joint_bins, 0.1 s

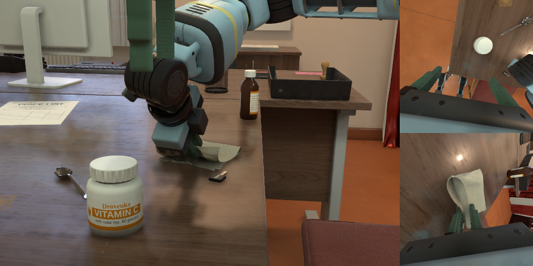R joints 128 43 -118 101 75 -108 74, 479 -383 37, -18 -68 -71, -19 -68 71, 16. L joints 138 0 -85 79 -77 98 -100, 482 -73 236, 0 0 -100, 0 -100 0, 110. Torso joints 304. Camera 378 409 283, 11 -96 -26, -99 -11 1

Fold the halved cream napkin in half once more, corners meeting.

134 130 127 131 133 132 128 36 128 128 128 128 128 128 128 255 128
